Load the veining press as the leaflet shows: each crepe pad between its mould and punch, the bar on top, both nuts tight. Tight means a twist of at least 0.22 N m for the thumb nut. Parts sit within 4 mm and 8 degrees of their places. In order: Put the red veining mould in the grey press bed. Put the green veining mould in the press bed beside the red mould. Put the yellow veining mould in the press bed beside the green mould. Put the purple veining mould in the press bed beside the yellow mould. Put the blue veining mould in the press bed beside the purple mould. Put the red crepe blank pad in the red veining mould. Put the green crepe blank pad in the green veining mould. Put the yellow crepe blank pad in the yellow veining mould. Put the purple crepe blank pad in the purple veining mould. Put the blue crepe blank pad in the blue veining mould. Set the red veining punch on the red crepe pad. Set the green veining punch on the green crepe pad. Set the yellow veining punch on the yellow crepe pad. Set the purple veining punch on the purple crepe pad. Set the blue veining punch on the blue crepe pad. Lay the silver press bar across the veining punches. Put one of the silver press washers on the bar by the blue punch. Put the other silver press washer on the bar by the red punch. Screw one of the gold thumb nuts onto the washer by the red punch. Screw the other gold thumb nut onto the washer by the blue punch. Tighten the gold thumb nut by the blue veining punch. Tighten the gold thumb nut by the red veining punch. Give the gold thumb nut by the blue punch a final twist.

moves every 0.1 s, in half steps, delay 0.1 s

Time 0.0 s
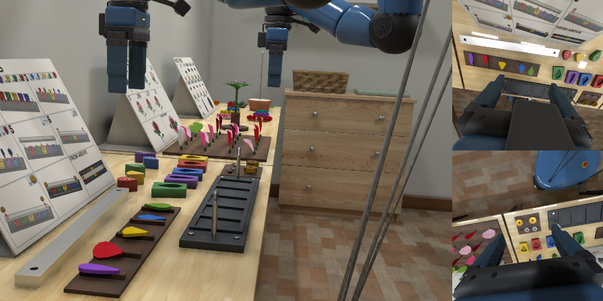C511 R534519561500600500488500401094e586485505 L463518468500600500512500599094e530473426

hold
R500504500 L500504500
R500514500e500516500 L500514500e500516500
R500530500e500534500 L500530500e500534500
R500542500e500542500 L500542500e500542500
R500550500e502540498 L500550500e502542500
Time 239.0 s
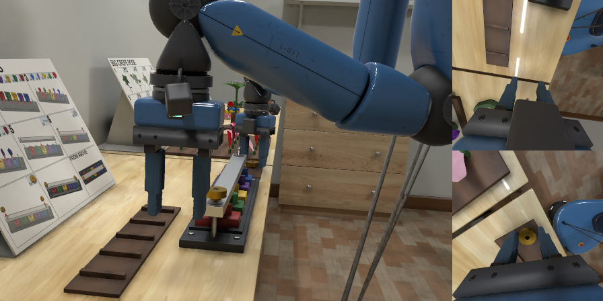C511 R525572574500600500589500455042e577512514 L492548393500600500599500488042e568512403

hold
R500500500500500500497
hold
hold
hold
R500500500500500500497
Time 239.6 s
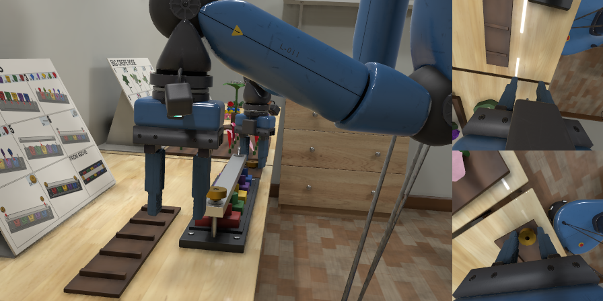C511 R524572574500600500589500455039e577512514 L492548393500600500599500488042e568512403

hold
R500498500500500500497
hold
R500500500500500500497
hold
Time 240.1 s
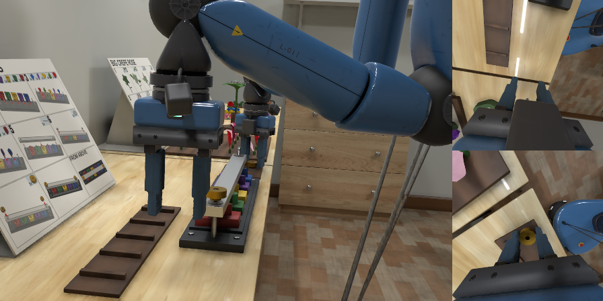C511 R524572574500600500589500455032e577512514 L492548393500600500599500488042e568512403

R500500500500500500497
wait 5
R500496500 L501498504500484500500
R500490500 L502498510500470500500
R500480500 L504498519500466500500
R502472498500496500500 L506498527500464500504
R501464494500484500500 L508498533500464500500
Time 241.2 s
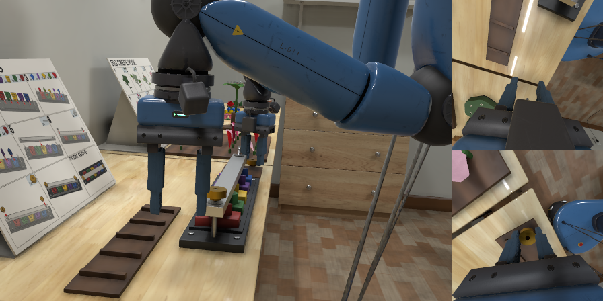C511 R524569574500600500589500455032e577512514 L493547397500600500600500510042e569512403

R497460488500470500500 L509498539500466500500
R494462481500464500500 L510500543500466500500
R492466473500464500500 L510500543502466500505
R491470469500464500500 L510500543502466500505
R488474466500464500500 L512502542500466500505
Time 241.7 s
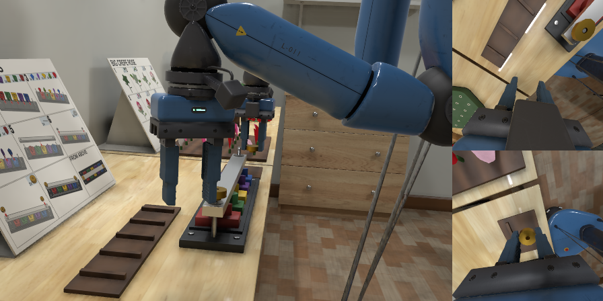C511 R523559569500600500599500484032e579512512 L495547408500600500591500542044e571512402

R490478463500464500500 L512502542500466500497
R490480465500462500500 L509502541502466500500
R490480463498462500500 L509500541502466500500
R490482463498464500500 L509500541500466500500
R490480463500464500500 L509498541500466500500
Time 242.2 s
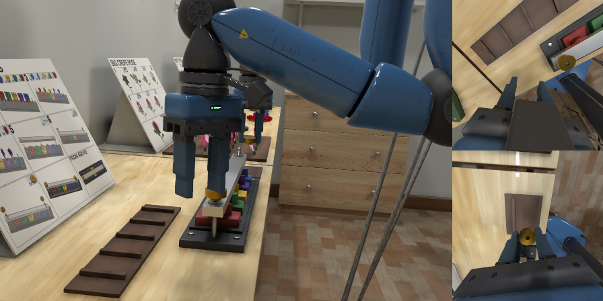C511 R520553558500600500597500523032e581512510 L499548421500600499570500572044e572512402

R488478464500464500500 L507496541502466500500
R487482462498464500500 L507496541502466502500
R487488460498464500500 L507498541500466500505
R490492457500464500500 L510500543500464500500
R493492459500464500500 L510502543502464500500
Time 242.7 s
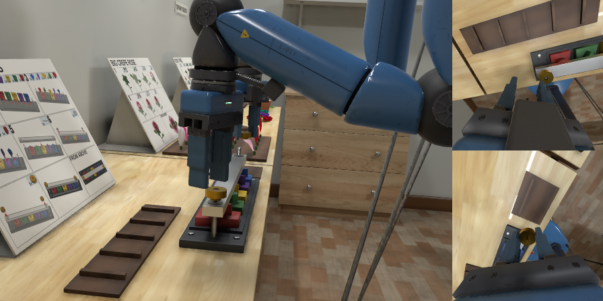C511 R516549548500600500585500552032e583512509 L500547431500600499545501589044e571512402

R493494459498464500500 L510506535502466500500
R493498459498464500500 L508512527500466500500
R493502461500464500500 L504514518500466500497
R494504466500466500500 L500514508502466500500
R495506477498480500500 L500510502502466500507
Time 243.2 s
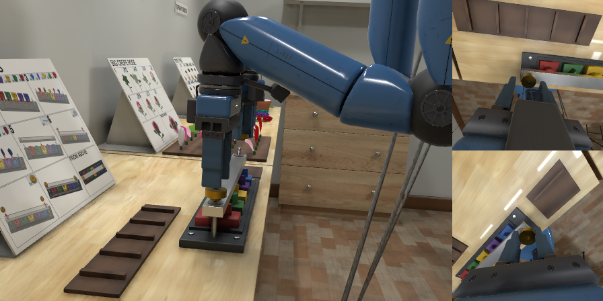C511 R514548536500600500562499579032e586512508 L502550439500600499513501599049e570512402

R497510486498494500500 L502508500500468500500
R501508494 L502510500500480500500
R502504498 L502512500
R500502500 L500512500
L500512500500500500496
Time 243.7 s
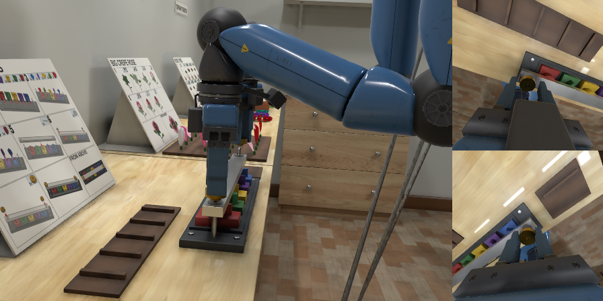C511 R514550534500600500557500582032e586512508 L503553439500600500494500600046e571512402

L500510500
hold
L500502500500502502506
hold
L500498500500500500500
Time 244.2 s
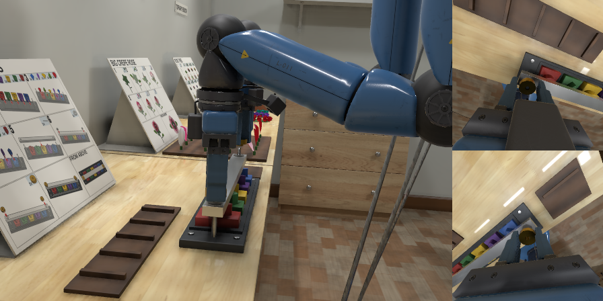C511 R514550534500600500557500582032e586512508 L503555439500600500495500600042e571512401

hold
hold
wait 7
R500498498
hold
R500500498
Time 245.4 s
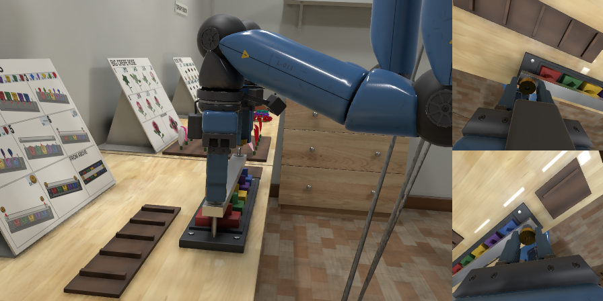C511 R514550534500600500557500582032e586512508 L503555439500600500494500600042e571512401

R500502500
R500502500
R500502500
R500504498
hold
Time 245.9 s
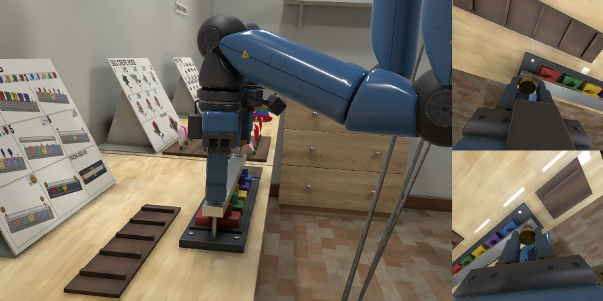C511 R514551534500600500557500582032e587512508 L503555439500600500494500600042e571512401

R500502500
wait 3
R502500500
hold
R502502500
hold
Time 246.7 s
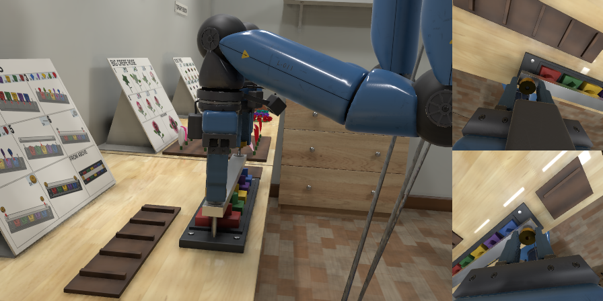C511 R514552534500600500557500582032e587512508 L503555439500600500494500600042e571512401

R500502500
hold
hold
hold
R500502498
R502504498
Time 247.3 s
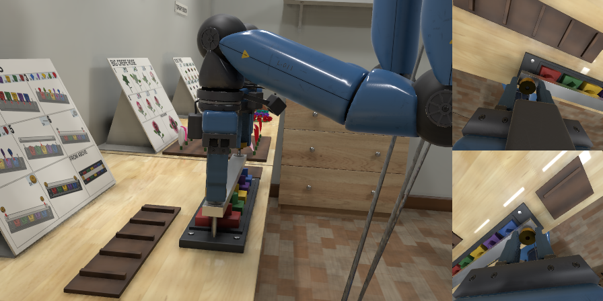C511 R514552534500600500557500582032e587512508 L503555439500600500494500600042e571512401

R502506498
R502506498
R500504498
R500504498
hold
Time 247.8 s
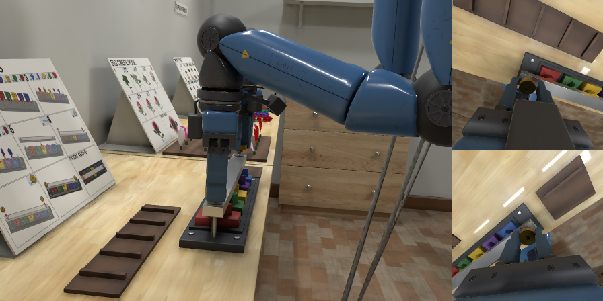C511 R514554534500600500557500582032e587512508 L503555439500600500494500600042e571512401

hold
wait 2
R500502500
hold
R502502498
hold
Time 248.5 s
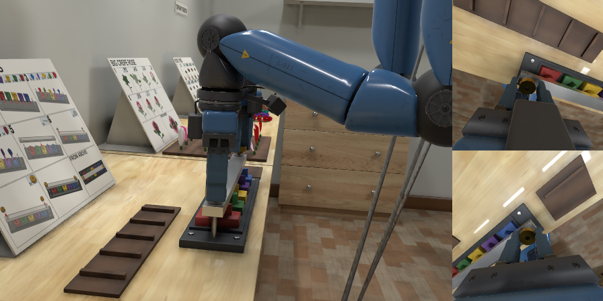C511 R514554534500600500557500582032e588512507 L503555439500600500494500600042e571512401

hold
hold
L500500498500500500497
hold
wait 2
L502500500500500500497
